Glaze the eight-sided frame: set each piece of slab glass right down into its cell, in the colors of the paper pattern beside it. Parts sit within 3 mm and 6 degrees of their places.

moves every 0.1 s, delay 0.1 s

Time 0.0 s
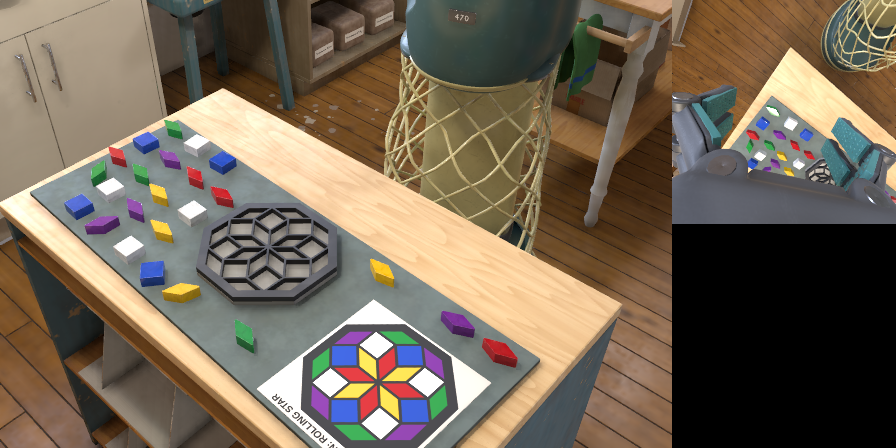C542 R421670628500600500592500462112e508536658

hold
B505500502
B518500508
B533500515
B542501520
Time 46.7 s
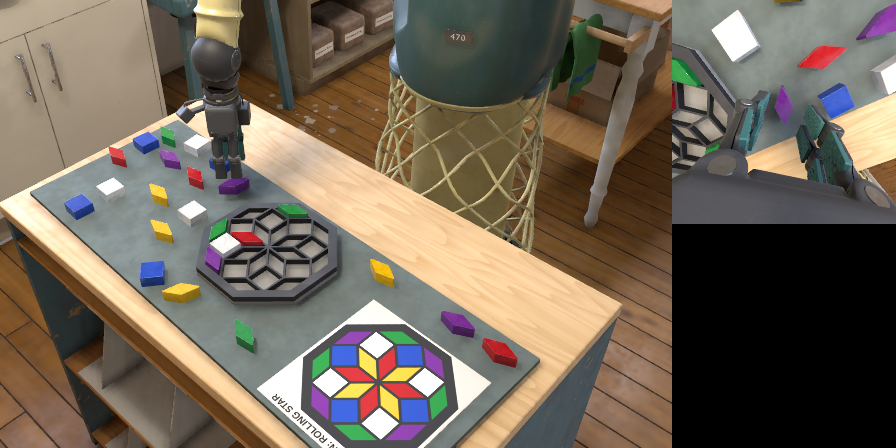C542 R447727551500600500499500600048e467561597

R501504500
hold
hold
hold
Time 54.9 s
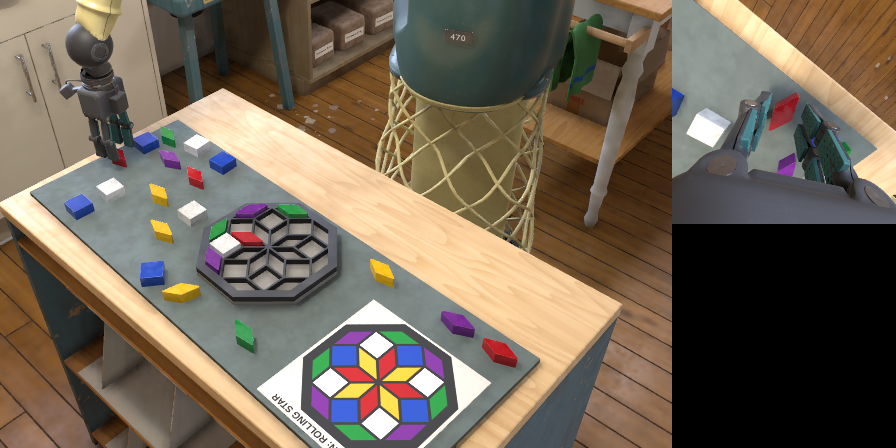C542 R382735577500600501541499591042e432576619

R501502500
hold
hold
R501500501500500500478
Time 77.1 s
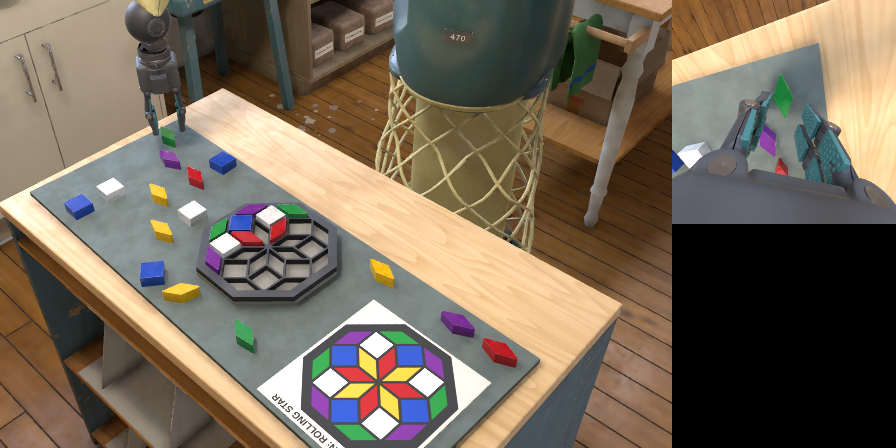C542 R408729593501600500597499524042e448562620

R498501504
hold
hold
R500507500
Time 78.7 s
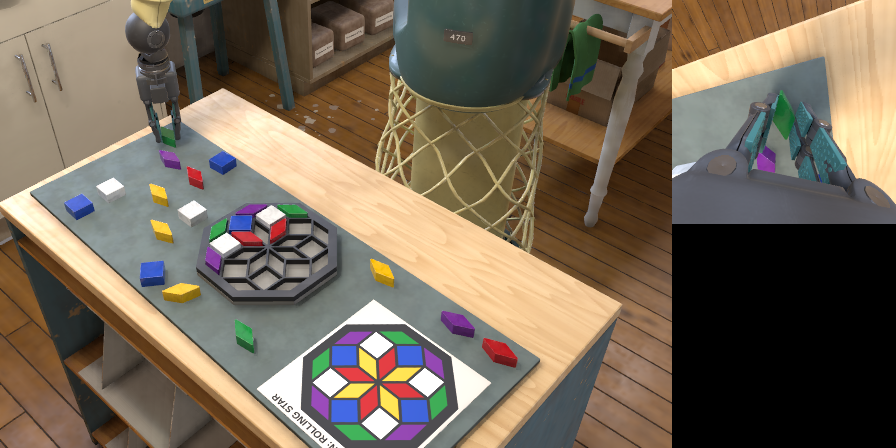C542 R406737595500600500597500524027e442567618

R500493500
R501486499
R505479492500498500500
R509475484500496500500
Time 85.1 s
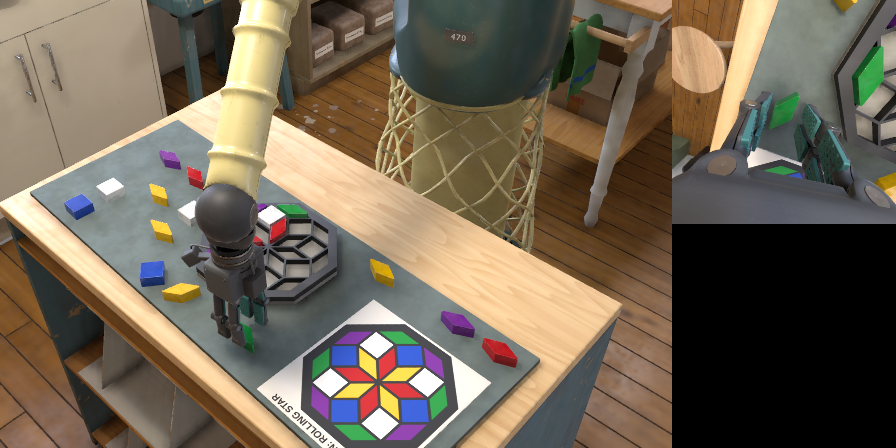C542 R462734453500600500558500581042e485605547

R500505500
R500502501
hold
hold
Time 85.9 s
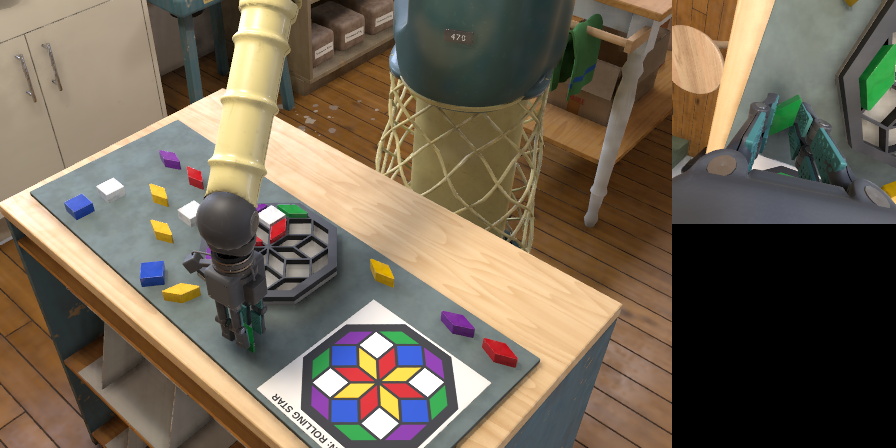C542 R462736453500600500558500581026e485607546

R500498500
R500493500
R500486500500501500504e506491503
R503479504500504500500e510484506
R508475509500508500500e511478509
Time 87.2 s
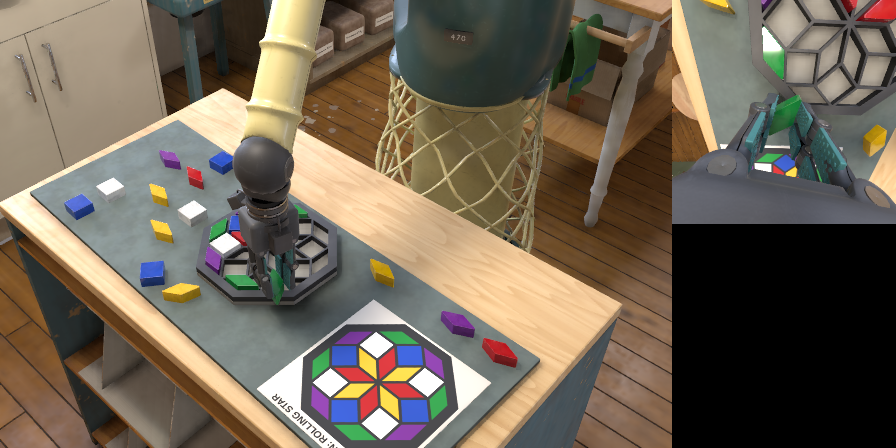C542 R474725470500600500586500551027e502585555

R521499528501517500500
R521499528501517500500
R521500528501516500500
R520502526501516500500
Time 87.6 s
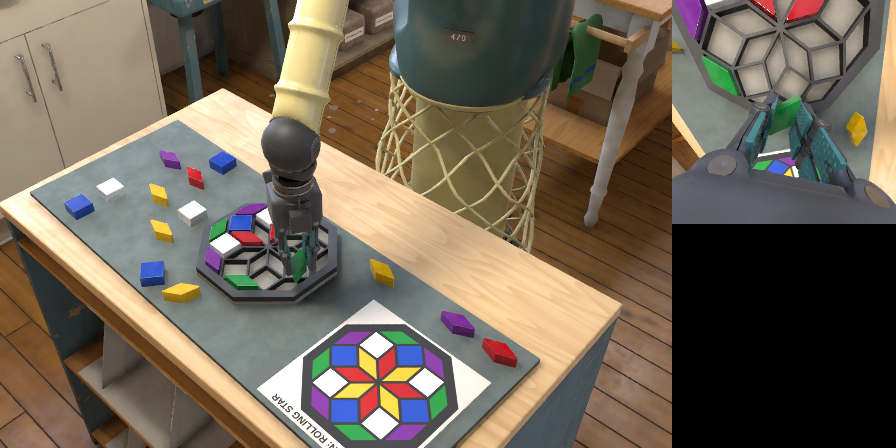C542 R484725484500600500597500524027e513578560

R516503521500515500500
R512502515500512500500e509495505
R506501508501506499500
R501500503
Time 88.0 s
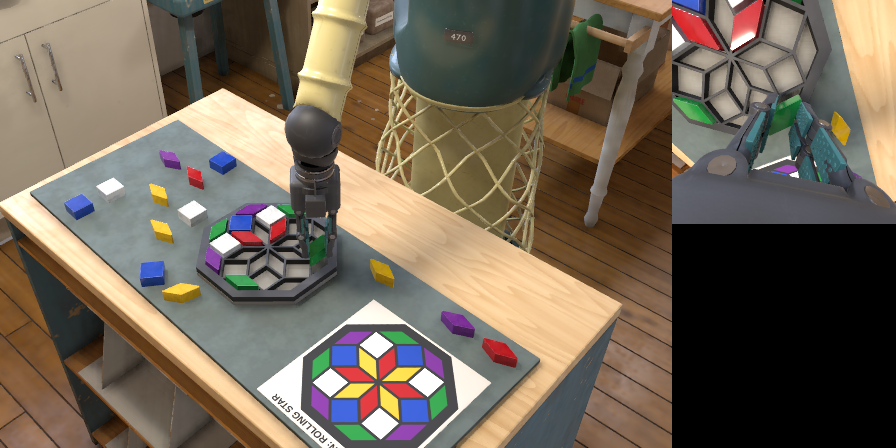C542 R491726493500600500600501504027e520574563

R500500500500500500500
hold
R500500500
R500505500500501500500
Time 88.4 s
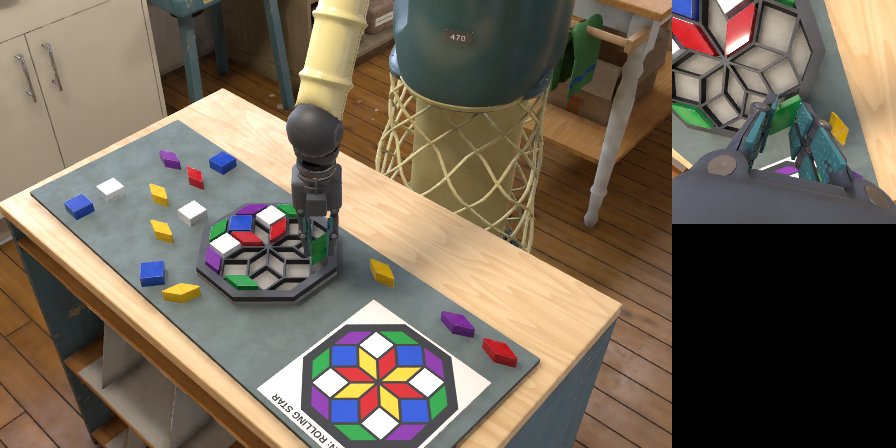C542 R492726494500600500600500501027e520574563

R500510500
R500511500
R500510500
R500509501
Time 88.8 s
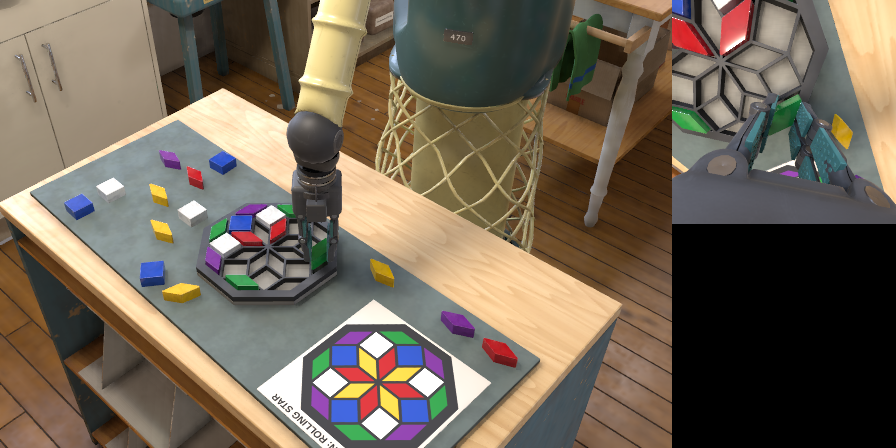C542 R492729494500600500600500500027e520576561

R500509501
R500507500
R501504500
hold
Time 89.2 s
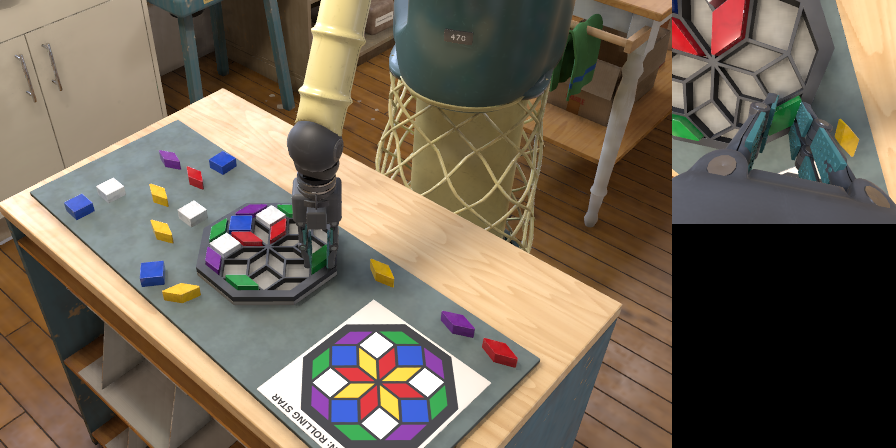C542 R492733494500600500600500500027e519579559

hold
R500500500
hold
R500500500500500500514
R500500500500500500508
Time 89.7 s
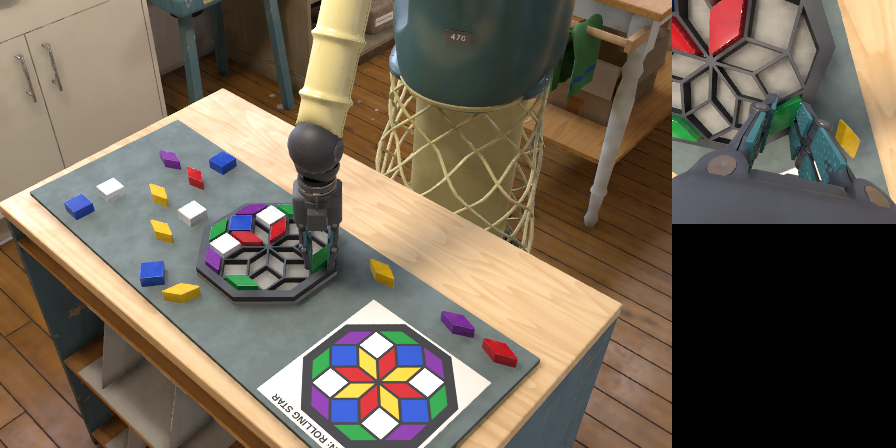C542 R492734494500600500600500500027e519579559

hold
hold
R500499500
R500494501
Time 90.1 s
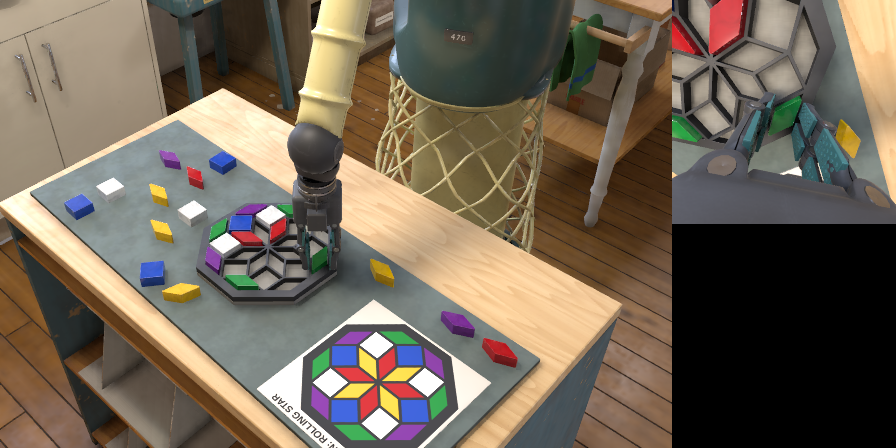C542 R492734494500600500600500500035e518579559

R502489500
R508485496500498500500
R515485491500495500507e505493506
R525491485500492500500e503498502
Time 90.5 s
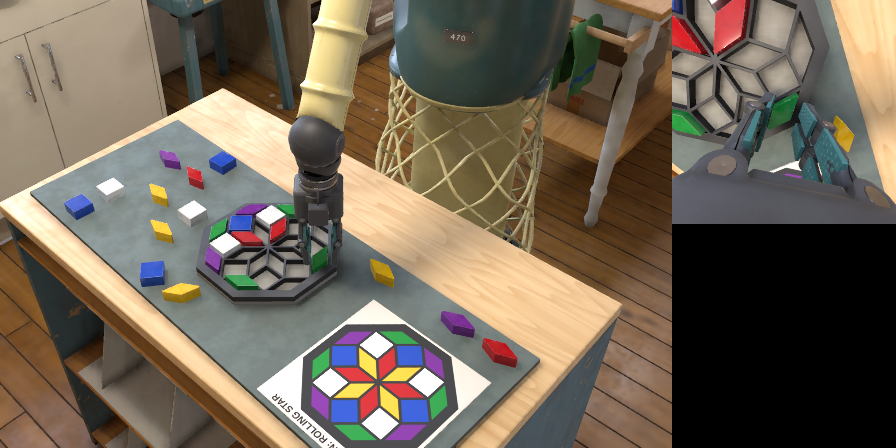C542 R492731494500600500600500500035e520577561

R532497480500490500500e501503497
R539500476500489500500e500506494
R544500473500490500500e501509492
R546500473500490500500e500511491
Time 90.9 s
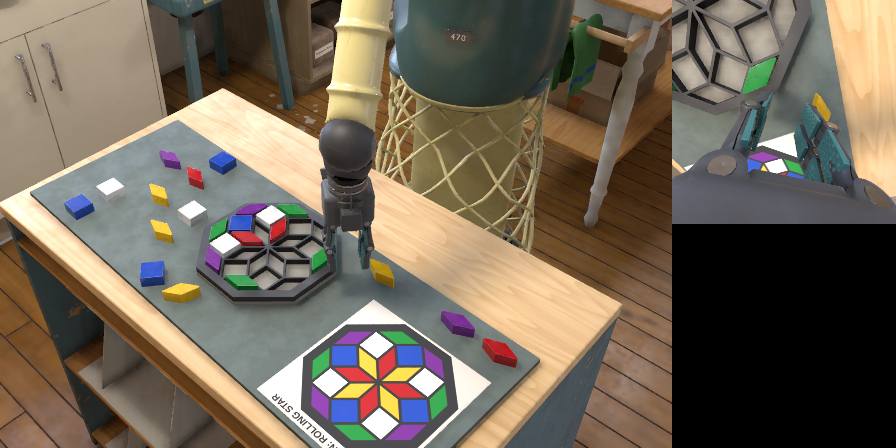C542 R507727485500600500599500515042e521577560

R546500472500490499500e498513490
R546500473500490499500e499515488
R545500472499490499500e498516487
R546502473499490499500e496520485
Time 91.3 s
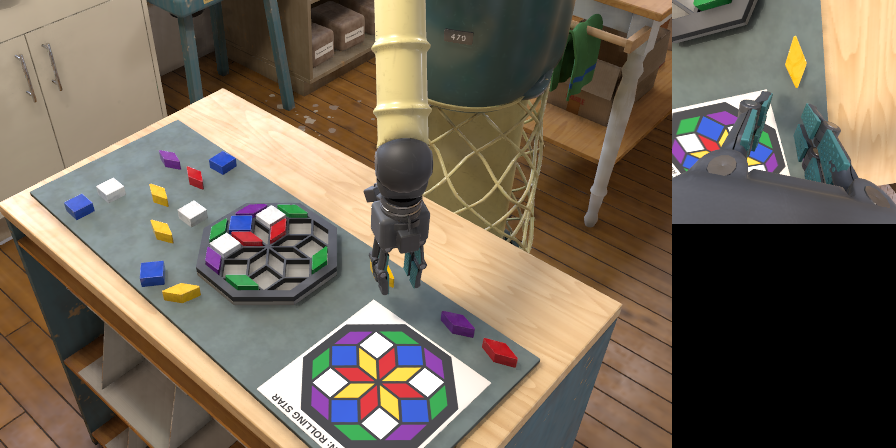C542 R527727473500600501595500530042e522583555

R544505474499490500500e498523484
R536507478499491500500e498523485
R526506484500492499500e495519488
R513503493e495510494
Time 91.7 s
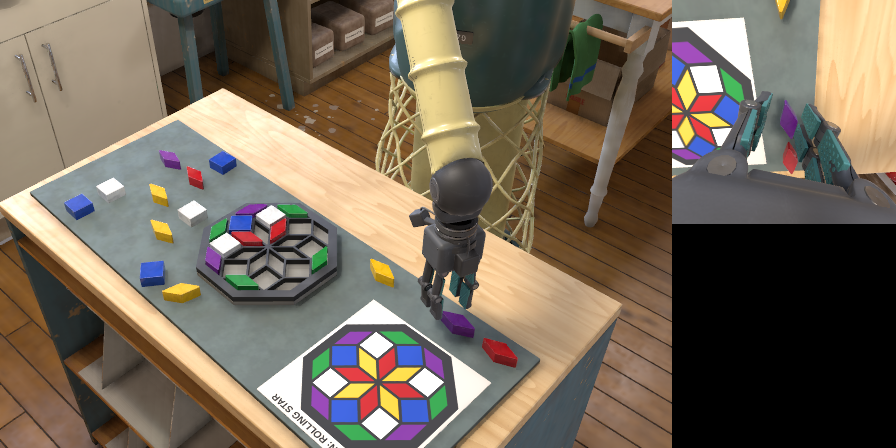C542 R546729461499600500590500544042e521593549

Re497502499
R500500501499500500500
hold
R500502500
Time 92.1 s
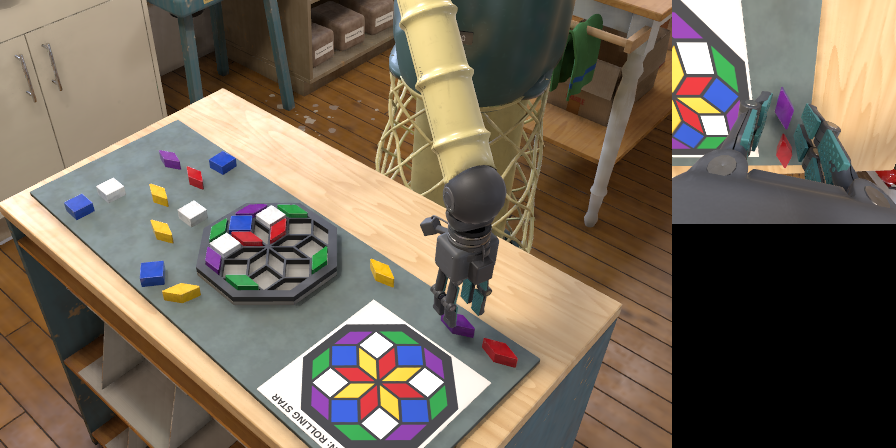C542 R549730459500600500588500548042e520595547

R500508501500499500500
R501513501
R501514501500499500500
R500511500
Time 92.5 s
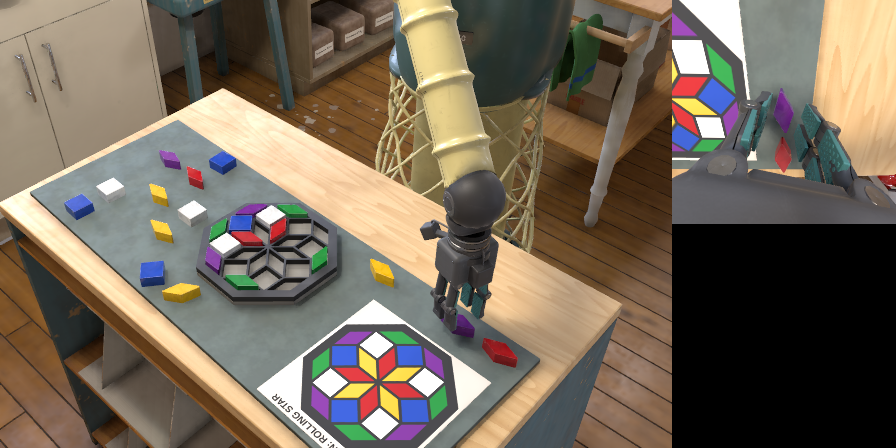C542 R549733460500600500587500549042e521597546

R500506500
R500502500
hold
R500500501500500500478
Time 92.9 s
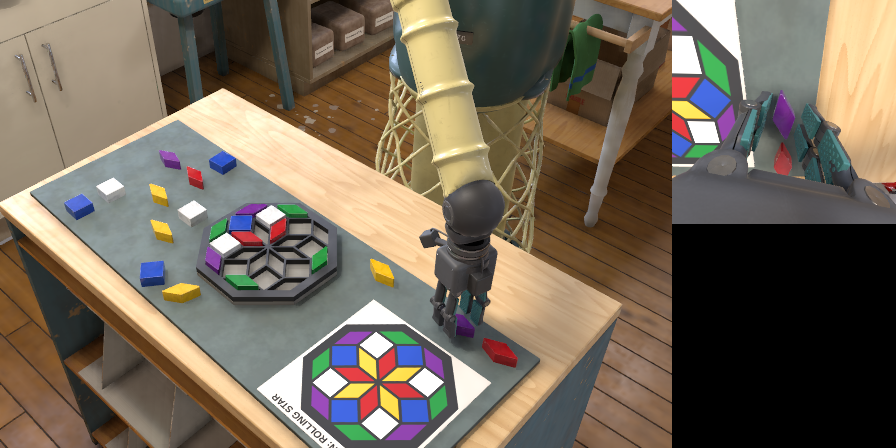C542 R549736460500600500587500549042e521599545

hold
hold
R501500500
hold
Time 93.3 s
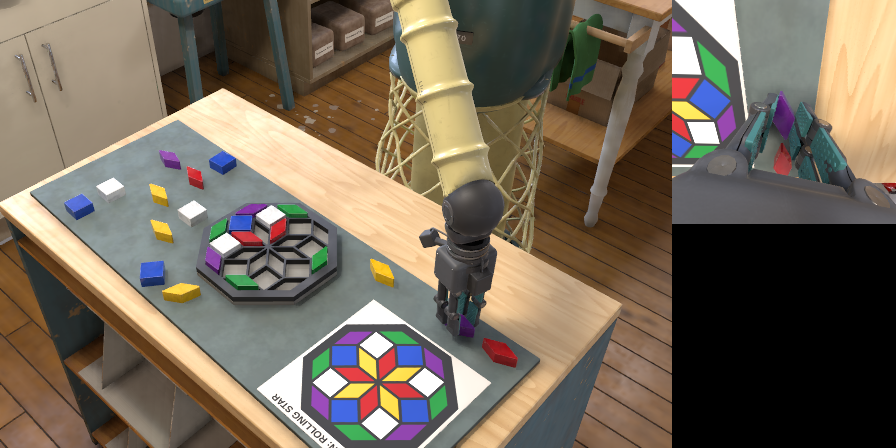C542 R549737460500600500587500549027e521599545

hold
R500496500
R500490500500500500504
R496482501500498500500
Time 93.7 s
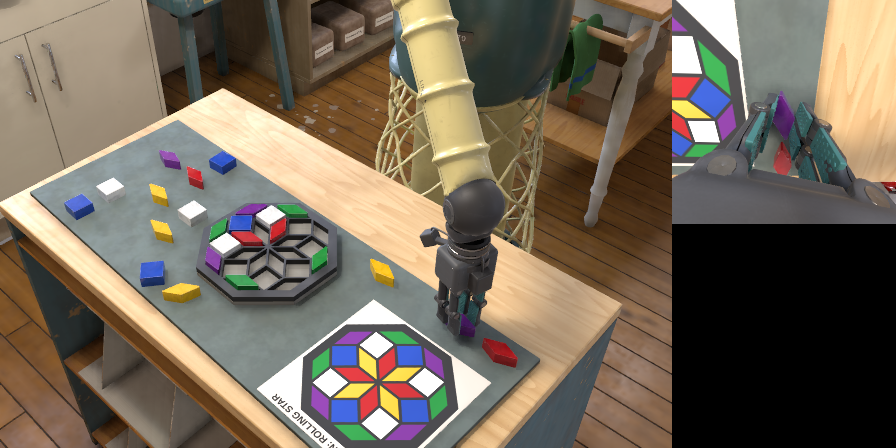C542 R549735460500600500587500549026e521599545

R488476504500493500500
R478477506500488500500
R470483508500484499500
R463490511500482499500
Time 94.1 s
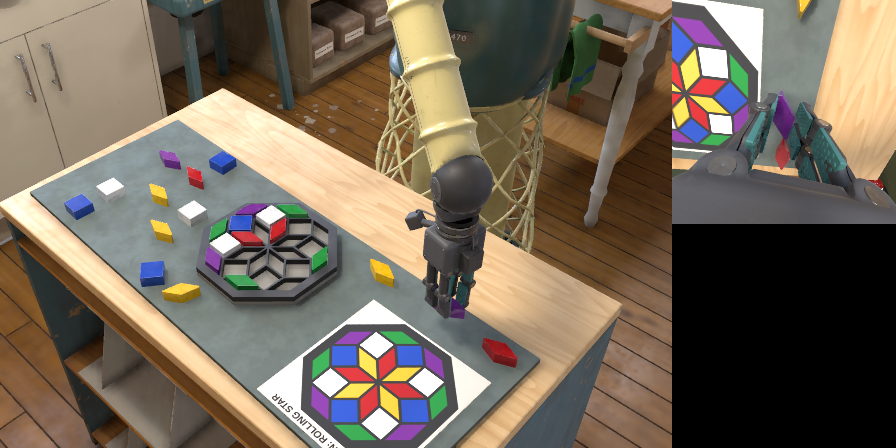C542 R543726462500600500580500560027e515593549

R456495513500481500500
R452499514500481500500
R451500514501481500500
R451500514501482501500
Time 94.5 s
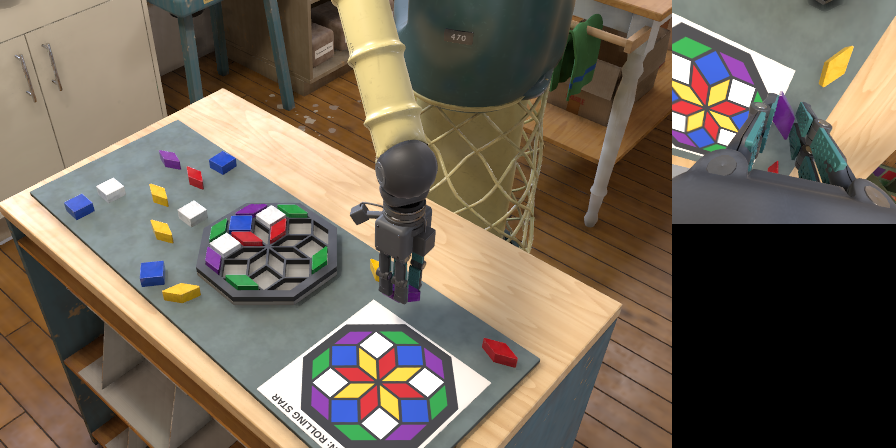C542 R523725467501600499559500581027e497589554

R452500514500482501500e455500515
R453499515500481500500e453502517
R452499515500481500500
R451501514500482500500
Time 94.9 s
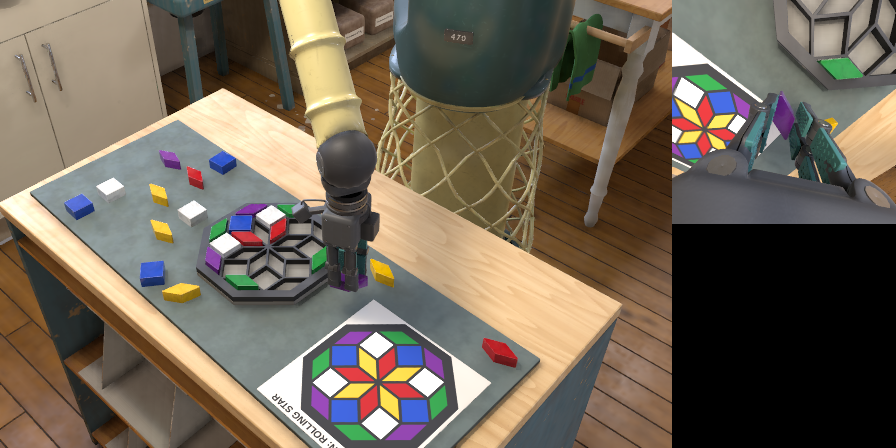C542 R501724473500600500533500594027e477589560

R452502514500482500500
R458502513500482500500
R467502510500485500500
R480502506500490501500
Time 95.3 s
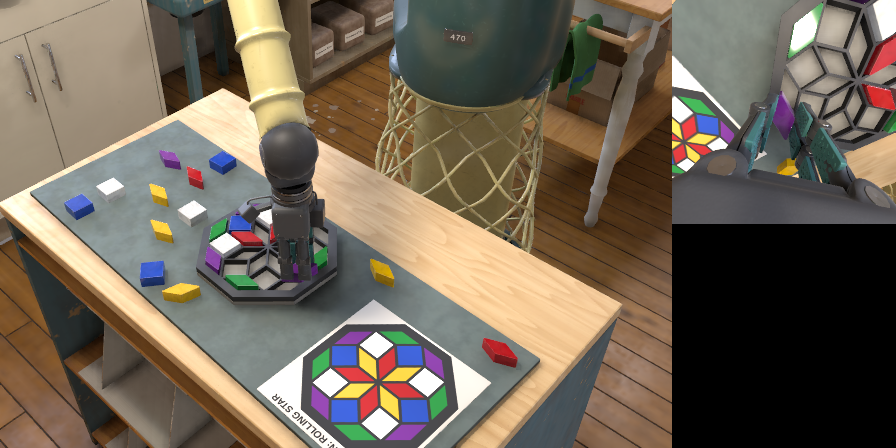C542 R481725479501600500506500600027e459591569

R493501502500495501500
hold
hold
hold
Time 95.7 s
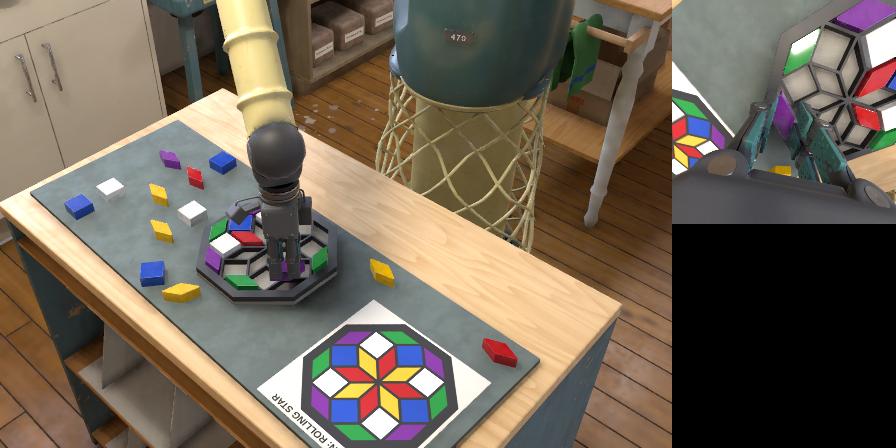C542 R478726480500600500499500600027e454592571

R499505499
R499510499500499500500
R500511499
R500509500500500500500
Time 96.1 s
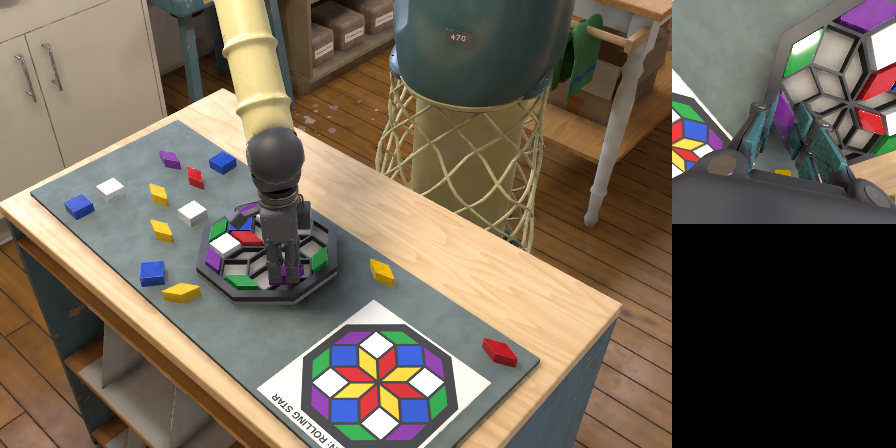C542 R477729480500600500499500600027e454594570

R501509501
R501509501
R500508500
R500505500
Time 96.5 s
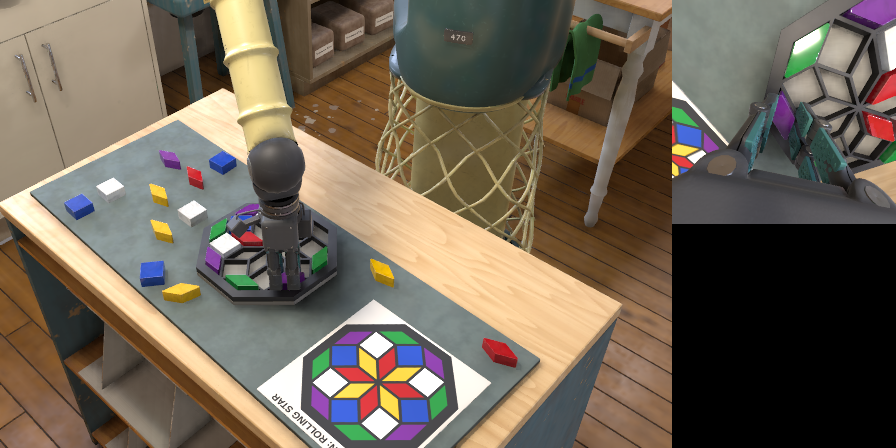C542 R477733480500600500499500600027e455596568

hold
hold
R501501500500500500515
R500501500500500500508
hold
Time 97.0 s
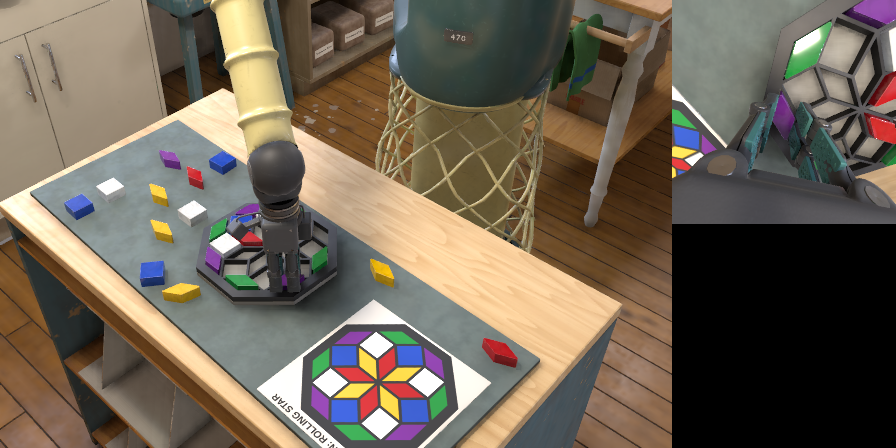C542 R477734480500600500499500600028e455597567

hold
R501496501
R501491500
R504487498500501500500
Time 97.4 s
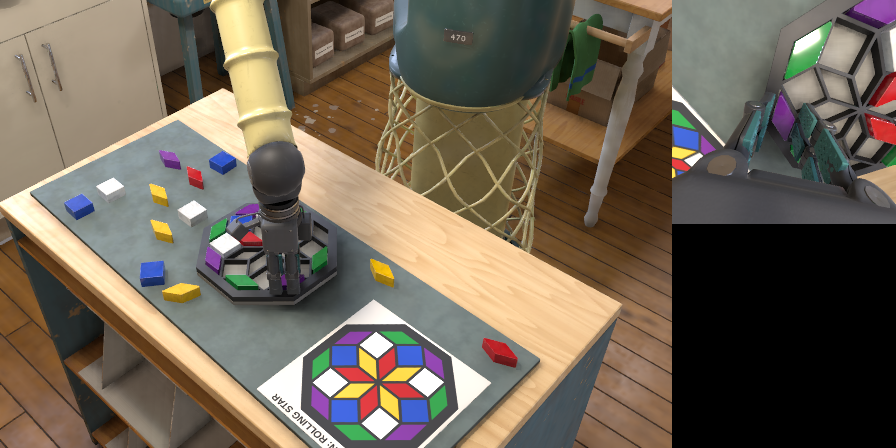C542 R477734480500600500499500600035e455596567

R511484496500502500500
R520487492500503500507e510495496
R529494489500504500500
R535499486500505500500
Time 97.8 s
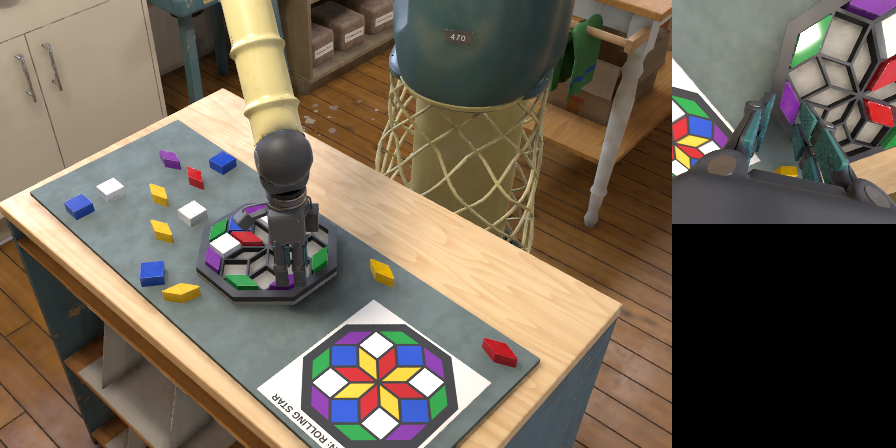C542 R482728478500600500502500600035e457594568

R541500483500505500500
R545500481500505500500
R546500481500505500500
R545499481500505500500
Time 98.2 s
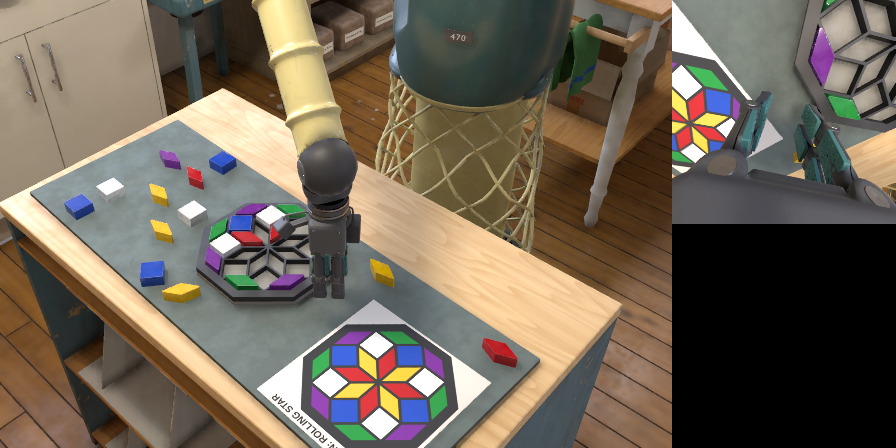C542 R497727472500600500508500600042e470594560

R545499482500505500500
R546500482500505500500e531508484
R546500482500505500500
R545500481499505500500
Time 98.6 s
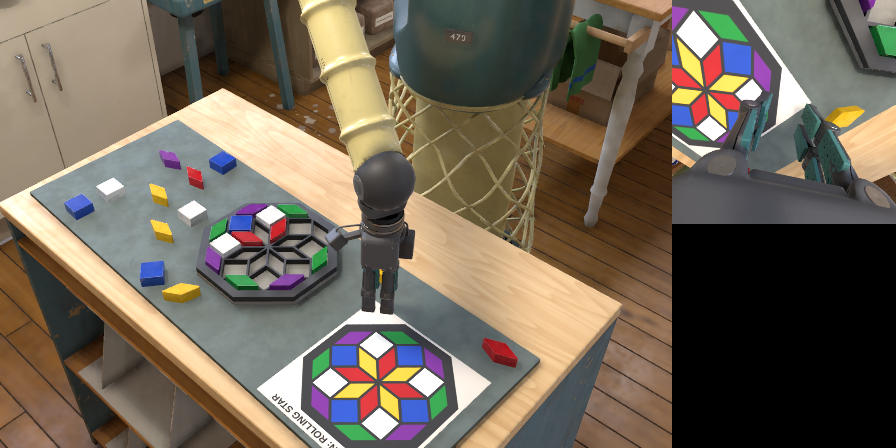C542 R520727463500600501517500599042e485597552

R545500481499505500500
R546500482500505500500
R545500482500505500500
R545501481499505499500
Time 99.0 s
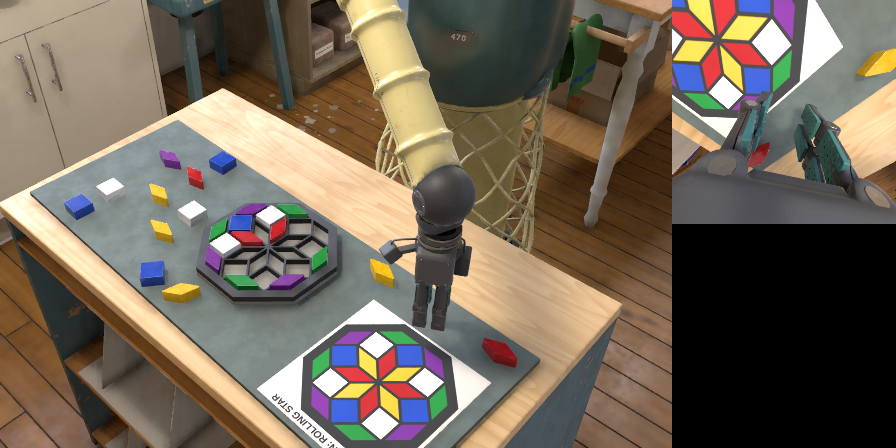C542 R540727454500600501525500597042e501602545

R546503481499504499500
R540505484500504500500
R530507488500504500500
R518506493499503500500
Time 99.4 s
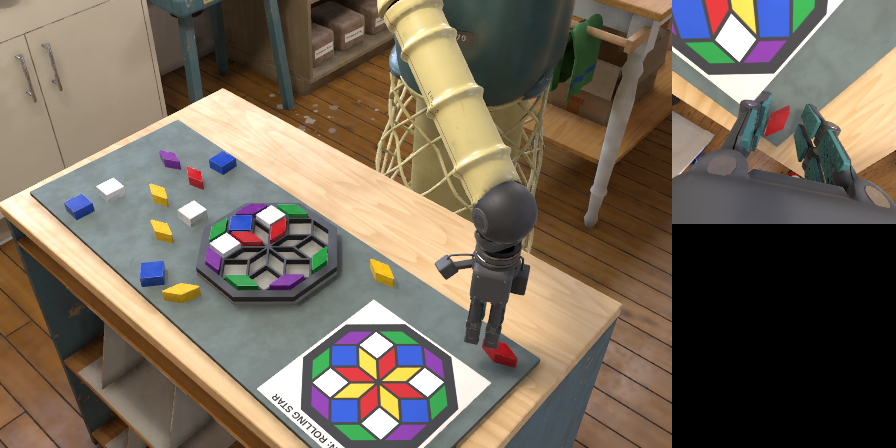C542 R558728447500600501530499595042e516609540

R507502497
hold
hold
hold
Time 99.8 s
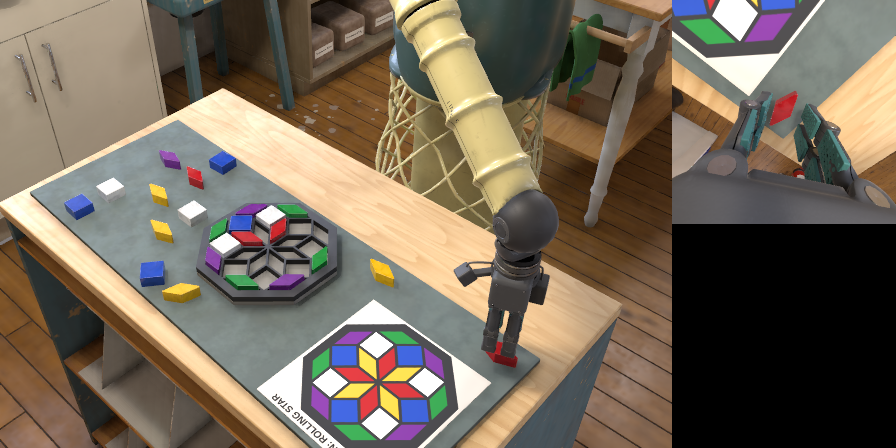C542 R564730445500600500534500594042e520612539

R500507500
R500513500500501500500e498510496
R500514500
R500511500
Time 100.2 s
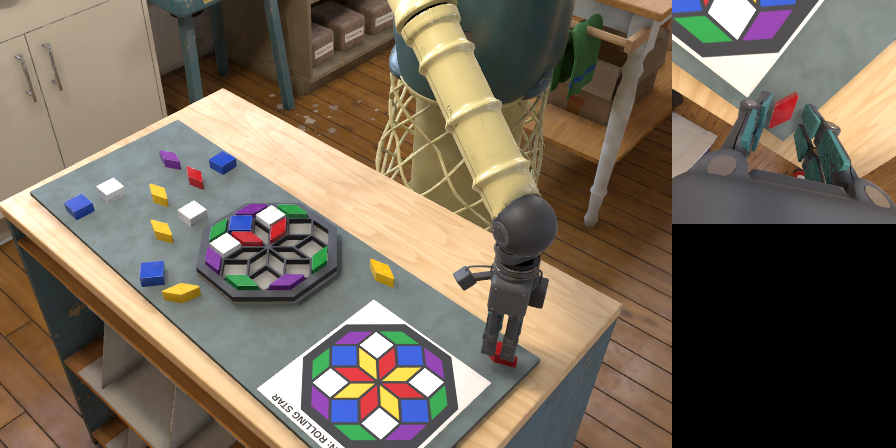C542 R564733445500600500534500594042e520614538

R500506500
R501502500
hold
R500500500500500500478
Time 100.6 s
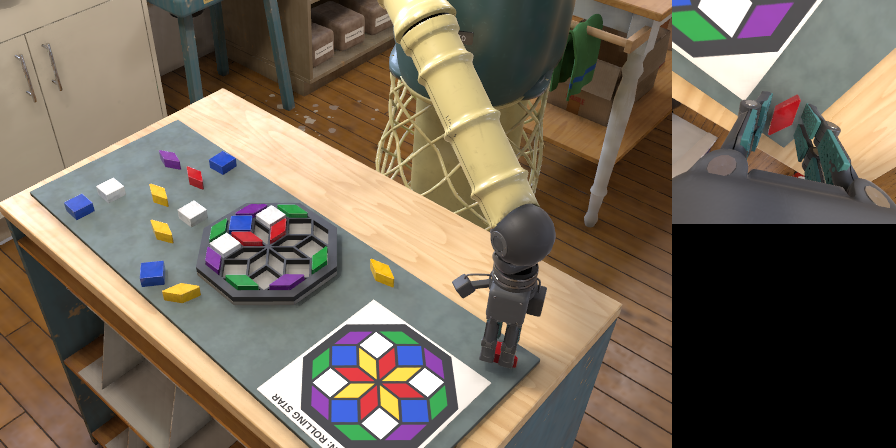C542 R564736444500600500535500594042e520616537

hold
hold
hold
R500499500
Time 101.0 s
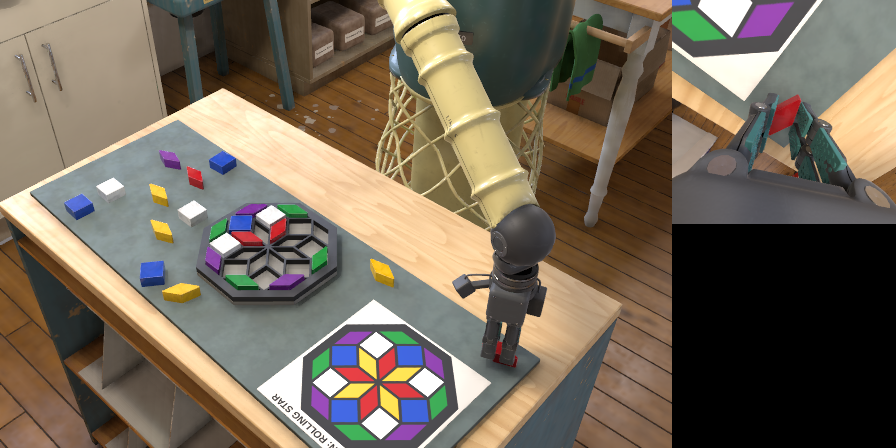C542 R564736444500600500535500594026e520616537

R500493500
R499486501500500500504
R493479505500499500500
R485476510500497500500
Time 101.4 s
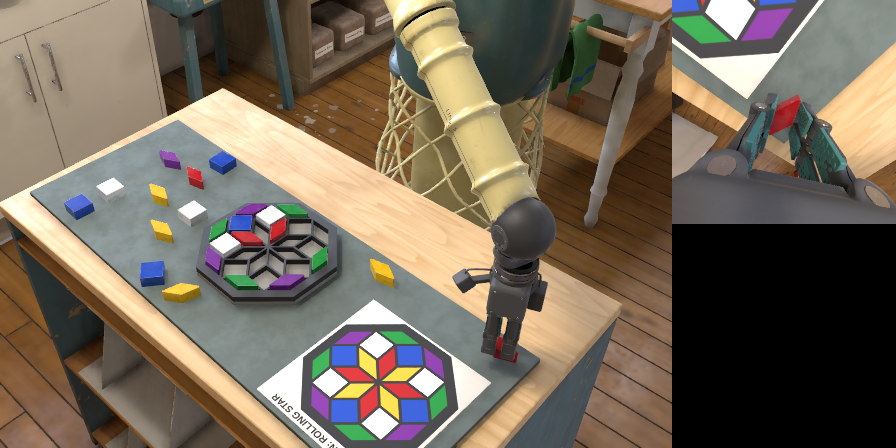C542 R564732445500600500534500594026e520614538

R476479516500496500500
R468486521501496500500
R462493525501495500500
R457498527501495500500
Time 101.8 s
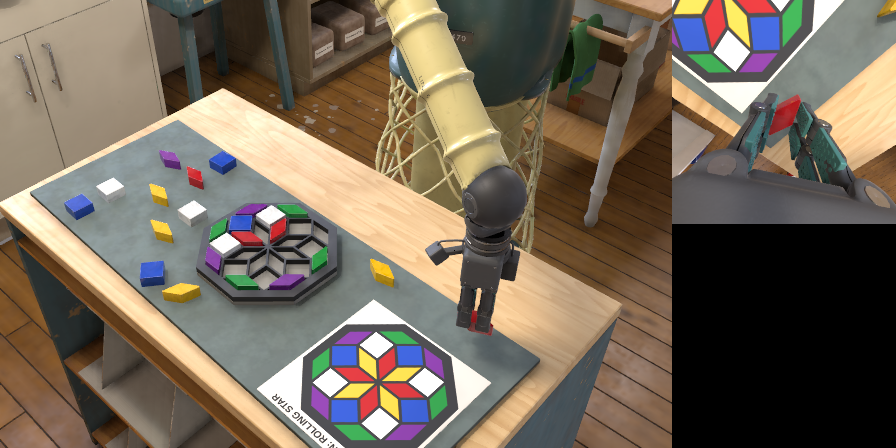C542 R552725452500600500529500596027e511603543

R455499529500495500500
R455499530500495500500e461483518
R455499530501495500500e461485518
R455500529501495500500e464487519
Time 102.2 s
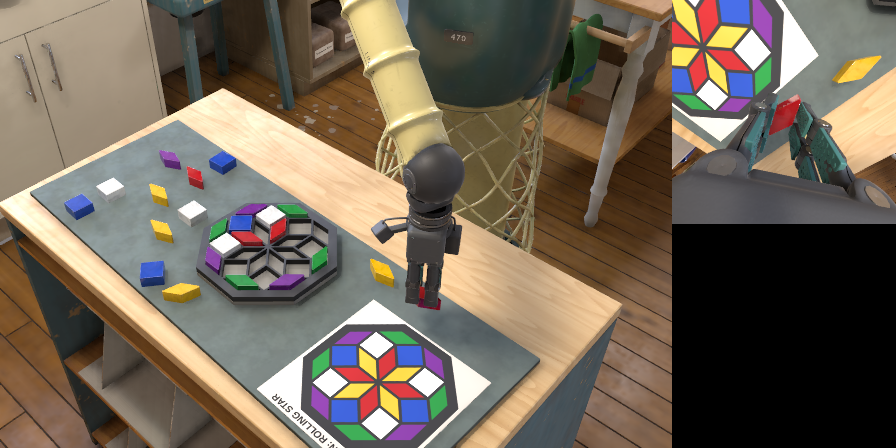C542 R532725465500600499521501598027e495594551

R455500529501495500500
R455499529501495500500
R455498528500495500500
R455500529500495500500
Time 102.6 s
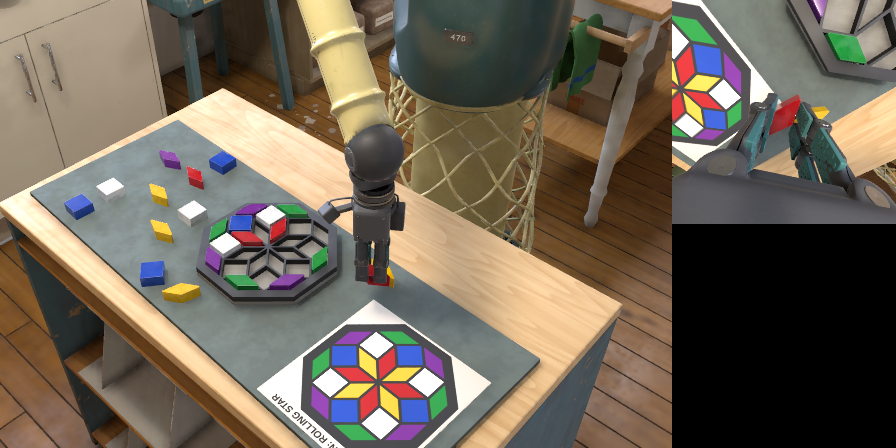C542 R512724478500600500513500599027e479588560

R455500529501495501500
R455500529501496501500
R455500529500495500500
R457501528500495500500e465498526
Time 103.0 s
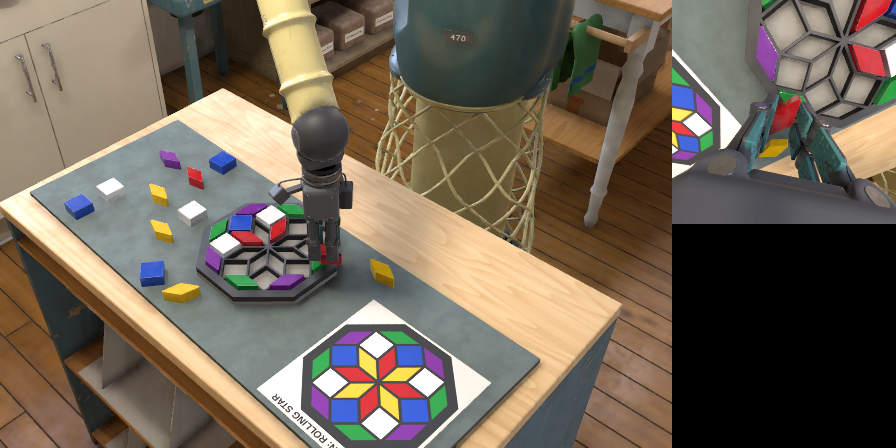C542 R492725491500600500506500600027e464584571

R465503523501496500500
R476503516501497501500
R488502507500498501500
hold
